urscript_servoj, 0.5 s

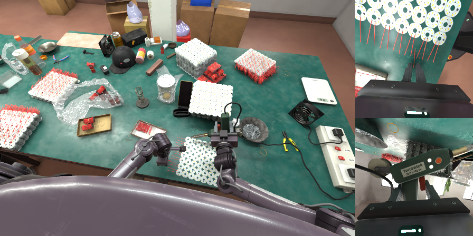R joints 19 30 -82 81 60 -23 28, 537 -122 902, 97 3 -23, -9 96 -26, 54. L joints -10 10 -20 91 -26 -76 144, 353 128 771, 1 0 -100, -99 -13 -1, 10. Torso joints 870. Base. Head 12 58. Camera 121 14 1566, 52 11 -85, 21 -98 0
servoj([0.3363, 0.5235, -1.4355, 1.4189, 1.0393, -0.3938, 0.4807]) # right
rq_move(129) # right
servoj([-0.1685, 0.1826, -0.3452, 1.5862, -0.4545, -1.3304, 2.5215]) # left
rq_move(232) # left
set_torso([0.870])
set_base([0.000, 0.000, 0.0000])
set_head([0.2096, 1.0110])

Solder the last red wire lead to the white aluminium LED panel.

servoj([0.3359, 0.5185, -1.4360, 1.4207, 1.0433, -0.3959, 0.4719]) # right
rq_move(151) # right
servoj([-0.1582, 0.1904, -0.3558, 1.5540, -0.4414, -1.3031, 2.5166]) # left
set_base([0.000, 0.000, -0.0001])
set_head([0.2082, 1.0103])
